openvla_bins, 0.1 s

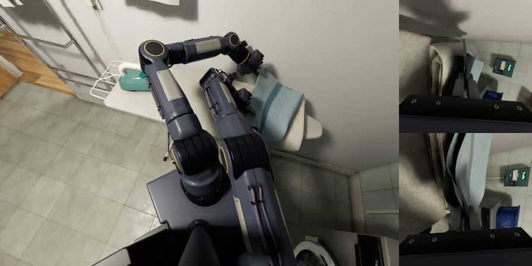R 213 -82 672, 76 44 47, 59 -18 -79, 12. L 294 -263 750, 80 43 42, 54 -20 -81, 6. Camera 1584, 0 -44 -90

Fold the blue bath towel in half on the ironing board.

128 128 128 128 128 128 14 128 128 128 128 128 128 0
